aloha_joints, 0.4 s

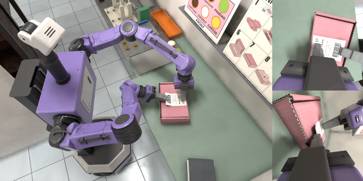R joints 113 7 59 116 -106 -107 69, 515 5 82, 91 -10 -41, 41 -2 91, 0. L joints 105 14 69 62 -28 -80 -31, 609 4 83, -1 -38 -92, -100 4 0, 0. Torso joints 681. Base. Camera 424 -507 1018, -6 52 -85, 100 -2 -8
[1.835, 0.250, 1.196, 1.077, -0.483, -1.400, -0.541, 0.00, 1.979, 0.126, 1.037, 2.028, -1.850, -1.874, 1.208, 0.00, 0.681, 0.000, 0.000, 0.000]

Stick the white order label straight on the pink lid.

[1.833, 0.247, 1.194, 1.075, -0.484, -1.400, -0.542, 0.00, 1.992, 0.136, 1.042, 2.060, -1.848, -1.883, 1.219, 0.15, 0.680, 0.000, 0.000, 0.000]
